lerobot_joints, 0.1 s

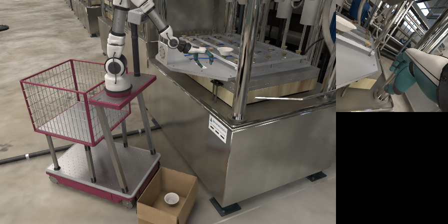R joints -23 6 -3 138 -3 -27 3, 765 100 1042, 41 17 -90, 84 31 44, 41, tips 15 19 124, 21 75 125, 4 75 125, -12 75 122. Camera 1122 -1375 1537, -33 81 -48, 93 37 0
{"j1.pos": -23.0, "j2.pos": 6.0, "j3.pos": -3.1, "j4.pos": 137.5, "j5.pos": -2.6, "j6.pos": -26.7, "j7.pos": 2.9, "grip.pos": 43, "thumb_x.pos": 15.1, "thumb_y.pos": 18.7, "thumb_z.pos": 124.1, "index_x.pos": 20.5, "index_y.pos": 75.2, "index_z.pos": 125.2, "middle_x.pos": 3.8, "middle_y.pos": 74.9, "middle_z.pos": 125.3, "ring_x.pos": -12.2, "ring_y.pos": 75.4, "ring_z.pos": 121.5}

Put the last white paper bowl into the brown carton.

{"j1.pos": -26.1, "j2.pos": 5.5, "j3.pos": -0.2, "j4.pos": 135.0, "j5.pos": -2.0, "j6.pos": -28.5, "j7.pos": 1.6, "grip.pos": 42, "thumb_x.pos": 15.3, "thumb_y.pos": 18.8, "thumb_z.pos": 124.1, "index_x.pos": 20.5, "index_y.pos": 75.2, "index_z.pos": 125.2, "middle_x.pos": 3.8, "middle_y.pos": 74.9, "middle_z.pos": 125.3, "ring_x.pos": -12.2, "ring_y.pos": 75.4, "ring_z.pos": 121.5}
